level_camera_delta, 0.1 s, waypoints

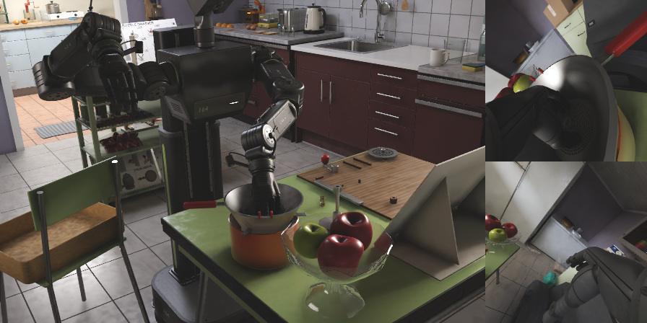R -249 267 1013, 11 97 -24, 40 -26 -88, 81, tips 13 -10 103, 18 89 104, 3 89 105, -11 90 102, -24 88 86. L 22 582 1082, 2 100 -4, -7 4 100, 42, tips 12 -12 104, 20 -66 105, 5 -67 105, -8 -34 54, -19 -34 49. Camera 671, -2 37 93, 100 4 0

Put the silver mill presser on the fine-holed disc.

R548522517501486503500t500500500 L508446508500500500501t500500500i500500500m500500500r500499500l500500500
